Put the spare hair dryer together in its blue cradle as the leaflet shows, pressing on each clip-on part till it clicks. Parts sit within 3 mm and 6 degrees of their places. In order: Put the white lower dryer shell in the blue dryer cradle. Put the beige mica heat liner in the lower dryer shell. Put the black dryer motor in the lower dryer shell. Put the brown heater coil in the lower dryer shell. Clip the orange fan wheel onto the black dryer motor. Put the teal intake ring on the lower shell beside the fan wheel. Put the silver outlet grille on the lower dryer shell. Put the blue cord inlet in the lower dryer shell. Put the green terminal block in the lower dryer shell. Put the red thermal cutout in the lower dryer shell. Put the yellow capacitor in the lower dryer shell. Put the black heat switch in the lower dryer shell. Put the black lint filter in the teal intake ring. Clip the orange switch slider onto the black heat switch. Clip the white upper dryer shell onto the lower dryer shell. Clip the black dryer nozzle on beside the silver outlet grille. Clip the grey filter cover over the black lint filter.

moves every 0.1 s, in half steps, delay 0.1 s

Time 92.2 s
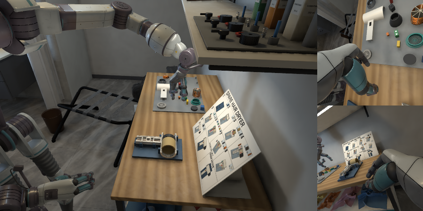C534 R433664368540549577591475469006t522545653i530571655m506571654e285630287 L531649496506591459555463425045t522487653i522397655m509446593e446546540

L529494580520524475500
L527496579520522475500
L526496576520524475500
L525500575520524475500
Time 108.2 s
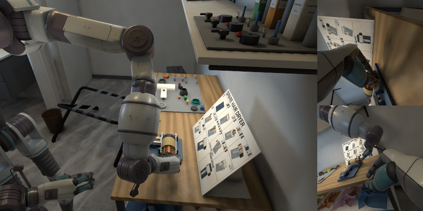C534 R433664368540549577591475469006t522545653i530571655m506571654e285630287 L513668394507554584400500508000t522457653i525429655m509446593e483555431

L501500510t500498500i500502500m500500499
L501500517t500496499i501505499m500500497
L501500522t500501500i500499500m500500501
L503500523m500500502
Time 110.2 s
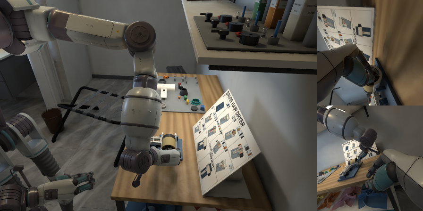C534 R433664368540549577592475469006t522545653i530571655m506571654e285630287 L514668403507554584400500508000t522455653i524429655m509446593e484553438

L493440484490486505500t500509500i499491500
L495442497483478509500t500511500i499490500
L494460506479472511500t500511500i499489500
L494474510479468511500t500511500i498489500
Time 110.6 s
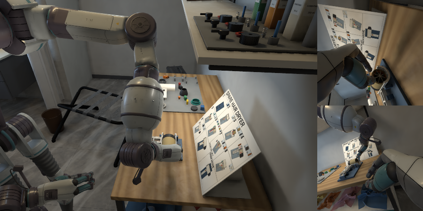C534 R433664368540549577591474469006t522545653i530571655m506571654e285630287 L512657399498560580400497499009t521463653i524421655m509446593e485546441

L496478511479468511500t500511500i498489500
L496480511479470511500t500512500i499489500
L496482511478470510500t500511500i499490500
L496484514478468510500t500507500
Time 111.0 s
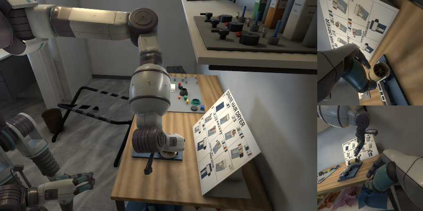C534 R433664368540549577591475469006t522545653i530571655m506571654e285630287 L510652401476570567403488478029t521476653i522407655m509446593e485544452

L497486517479468511500
L497486517479468511500
L498488515479470511500
L498488515478470510500
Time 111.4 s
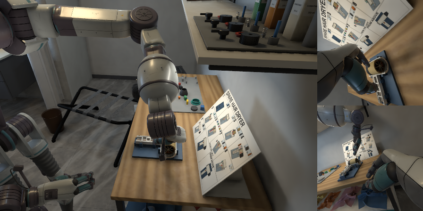C534 R433664368540549577592475469006t522545653i530571655m506571654e285630286 L508649403457577548412476460039t521483653i521401655m509446593e485544464

L497490517478468510500
L498490520479468511500
L498492520479470511500
L499492521479468511500
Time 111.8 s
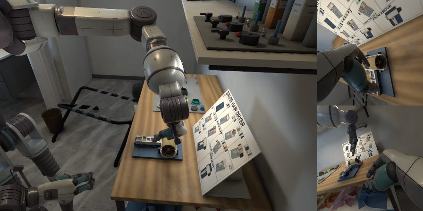C534 R433664368540549577591475469006t522545653i530571655m506571654e285630286 L507647406442579521427461444039t521483653i521401655m509446593e482545480

L499492521479468511500
L499492521479468511500
L498494520479468508500
L497496521479468508500
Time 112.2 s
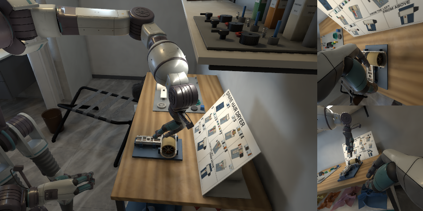C534 R433664368540549577592475469006t522545653i530571655m506571654e285630286 L506646408435576499442449437039t521483653i521401655m509446593e479547489

L497496524479468511500
L499494525479468511500
L499496525479468511500
L497496524479470511500
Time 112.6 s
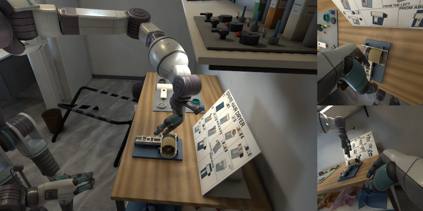C534 R433664368540549577592475469006t522545653i530571655m506571654e285630286 L505644412434568469463434434039t521483653i521401655m509446593e472550505

L499496525480468509500
L497498528480468509500
L497498528479468511500
L497498528479468511500
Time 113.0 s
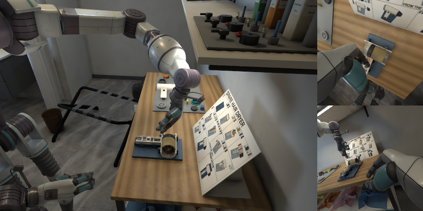C534 R433664368540549577592475469006t522545653i530571655m506571654e285630286 L505643416438559448481424437039t521483653i521401655m509446593e467552514

L499498529480468509500
L499500532482468510500
L498500534481468512500
L500500535481466512500
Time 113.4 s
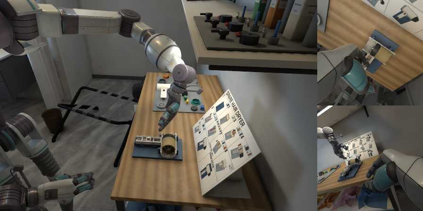C534 R433664368540549577592475469006t522545653i530571655m506571654e285630286 L505642421449546427500416446039t521483653i521401655m509446593e459554526

L502500536482466510500
L502498539482468510500
L501500540482468510500
L502502543482466510500
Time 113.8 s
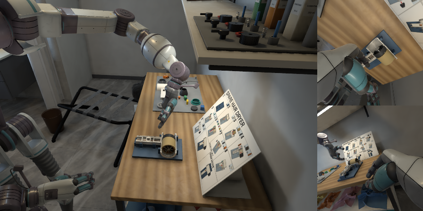C534 R433664368540549577592475469006t522545653i530571655m506571654e285630286 L506641429468530410521410462039t521483653i521401655m509446593e447555538

L503502546484466511500
L505500550483466513500
L506500548483468513500
L506502545487472511500
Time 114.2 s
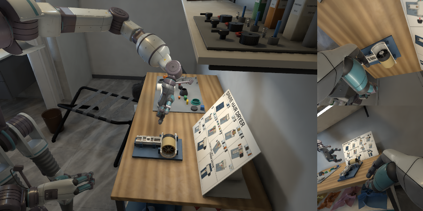C534 R433664368540549577591475469006t522545653i530571655m506571654e285630286 L508641436487518403535409478039t521483653i521401655m509446593e440554544

L505502538490476508500
L503502523494486506500
L502500508
hold
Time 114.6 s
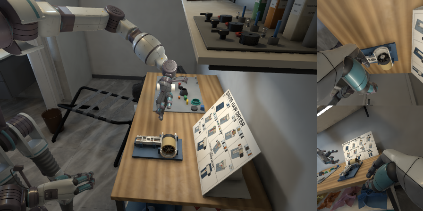C534 R433664368540549577591475469006t522545653i530571655m506571654e285630287 L509641444503510401543410492039t521483653i521401655m509446593e434553549

hold
L503502518495490504500
L507502539490478508500
L508502556488470512500
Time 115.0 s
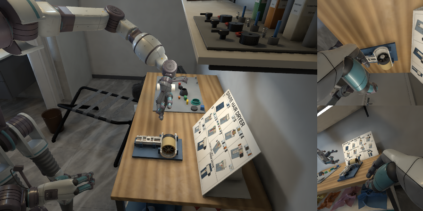C534 R433664368540549577591475469006t522545653i530571655m506571654e285630287 L510641445505509401544411494039t521483653i521401655m509446593e433553550

L510502562486468512500
L511504567487468513500
L513504568486468515500
L513502571486468515500
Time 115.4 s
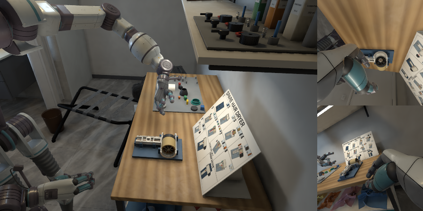C534 R433664368540549577592475469006t522545653i530571655m506571654e285630286 L513641458527502404552415513039t521483653i521401655m509446593e426551554

L512504573486466515500
L513504575488466516500
L512504577488468516500
L514504578488468516500
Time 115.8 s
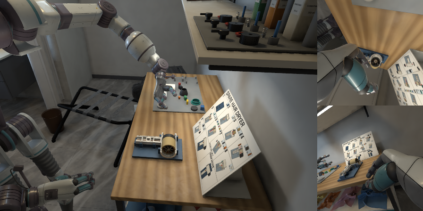C534 R433664368540549577591475469006t522545653i530571655m506571654e285630286 L517642476552497414556425536039t521483653i521401655m509446593e419547559

L513504580488468516500
L513504580490468517500
L512504582489468519500
L510504581487468518500
